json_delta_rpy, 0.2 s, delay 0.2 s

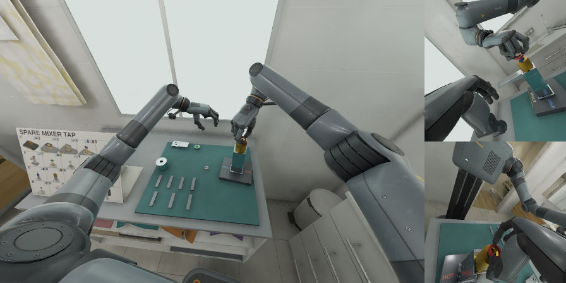R 569 13 227, -8 -1 -100, -82 57 7, 14, tips 17 24 109, 25 63 110, 6 45 64, -14 43 56. L 660 177 204, 13 -32 -94, -35 87 -35, 47, tips 17 -15 124, 26 -78 125, 6 -78 125, -13 -41 66. Base. Head 15 43. Camera 130 21 606, 71 19 -68, 26 -97 0

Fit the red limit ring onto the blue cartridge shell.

{"right": {"position": {"x": -0.7, "y": -0.7, "z": -1.1}, "rotation": {"roll": 0.0, "pitch": 1.0, "yaw": 0.0}, "grip": 0.00}}
